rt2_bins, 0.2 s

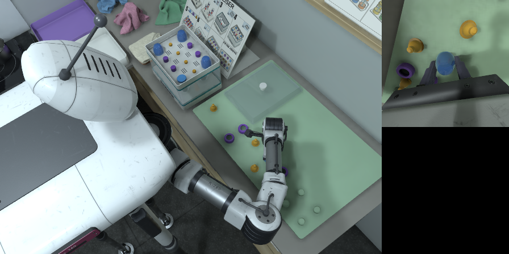R 613 -107 28, 1 -1 -100, 69 72 0, 44. Base. Camera 175 -487 1261, 19 47 -86, 83 -55 -12

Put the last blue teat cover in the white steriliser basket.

0 127 132 146 128 128 128 177 128 128 128
